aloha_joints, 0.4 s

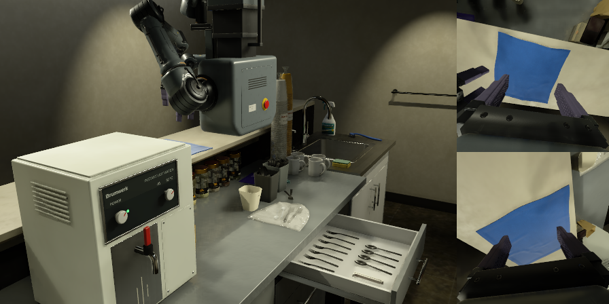R joints 112 51 -108 102 -77 32 70, 463 -234 1274, -15 31 -94, -94 25 23, 94. L joints 144 -3 -115 100 -51 49 -163, 386 -70 1387, 0 0 -100, 0 100 0, 94. Torso joints 631. Base. Camera -846 1318 1667, 54 -80 -27, -83 -56 -2
[2.521, -0.044, -2.013, 1.740, -0.891, 0.854, -2.840, 1.00, 1.958, 0.887, -1.884, 1.784, -1.349, 0.554, 1.218, 1.00, 0.631, 0.000, 0.000, 0.000]

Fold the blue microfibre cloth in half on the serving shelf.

[2.522, -0.043, -2.012, 1.740, -0.891, 0.855, -2.841, 1.00, 2.133, 0.772, -2.064, 1.768, -1.342, 0.504, 1.092, 1.00, 0.631, 0.000, 0.000, 0.000]
